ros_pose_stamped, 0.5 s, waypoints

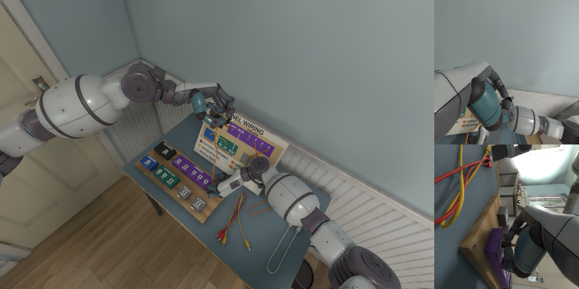R 639 -45 58, 29 75 -60, -89 44 13, 7, tips 21 38 132, 26 76 136, 9 55 79. L 635 -93 495, -39 -75 -53, -88 47 0, 1, tips 26 -42 134, 27 -70 136, 9 -56 78. Base. Camera 233 -125 910, 60 9 -80, 18 -98 3
right_pose: {position: {x: 0.6392, y: -0.0453, z: 0.0583}, orientation: {x: -0.446, y: 0.775, z: 0.281, w: 0.349}}
right_gripper: {position: 0.0072}
right_thumb: {thumb_x: 0.0213, thumb_y: 0.0379, thumb_z: 0.1323}
right_index: {index_x: 0.0264, index_y: 0.0756, index_z: 0.1358}
right_middle: {middle_x: 0.0086, middle_y: 0.0553, middle_z: 0.0790}
left_pose: {position: {x: 0.6348, y: -0.0934, z: 0.4955}, orientation: {x: 0.451, y: -0.749, z: 0.252, w: 0.415}}
left_gripper: {position: 0.0008}
left_thumb: {thumb_x: 0.0261, thumb_y: -0.0420, thumb_z: 0.1341}
left_index: {index_x: 0.0274, index_y: -0.0703, index_z: 0.1363}
left_middle: {middle_x: 0.0088, middle_y: -0.0561, middle_z: 0.0782}
base: {forward: 0.0000, left: 0.0000, turn_left: 0.000}

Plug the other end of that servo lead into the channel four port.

right_pose: {position: {x: 0.6341, y: -0.0572, z: 0.0846}, orientation: {x: -0.446, y: 0.773, z: 0.281, w: 0.353}}
right_gripper: {position: 0.0098}
right_thumb: {thumb_x: 0.0235, thumb_y: 0.0368, thumb_z: 0.1331}
right_index: {index_x: 0.0259, index_y: 0.0806, index_z: 0.1351}
right_middle: {middle_x: 0.0086, middle_y: 0.0538, middle_z: 0.0924}
left_pose: {position: {x: 0.6349, y: -0.0938, z: 0.4952}, orientation: {x: 0.451, y: -0.749, z: 0.251, w: 0.415}}
left_gripper: {position: 0.0000}
left_thumb: {thumb_x: 0.0279, thumb_y: -0.0530, thumb_z: 0.1283}
left_index: {index_x: 0.0288, index_y: -0.0619, index_z: 0.1318}
left_middle: {middle_x: 0.0088, middle_y: -0.0558, middle_z: 0.0776}
